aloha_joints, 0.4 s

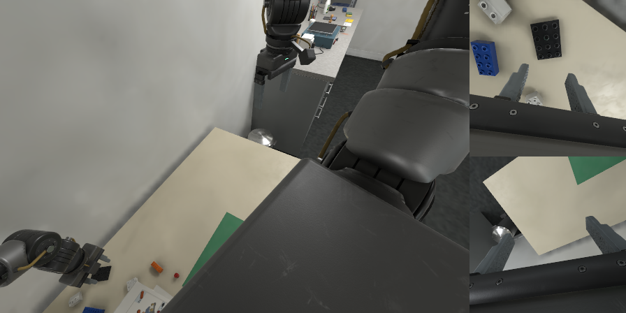R joints -4 135 2 124 -58 34 136, 357 -478 549, 0 0 -100, 0 100 0, 110. L joints 70 14 -116 65 -55 -5 -7, 536 183 75, -1 0 -100, 49 -87 -1, 57. Torso joints 885. Base. Head -47 50. Camera 103 -56 846, 44 -47 -76, -73 -69 0
[1.221, 0.247, -2.025, 1.128, -0.953, -0.087, -0.126, 0.52, -0.075, 2.364, 0.028, 2.159, -1.008, 0.596, 2.380, 1.00, 0.885, 0.000, 0.000, 0.000, -0.814, 0.868]

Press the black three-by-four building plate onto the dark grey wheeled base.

[1.128, 0.213, -1.952, 0.881, -0.940, -0.054, 0.046, 0.52, -0.075, 2.363, 0.026, 2.159, -1.008, 0.595, 2.379, 1.00, 0.885, 0.000, 0.000, 0.000, -0.814, 0.868]
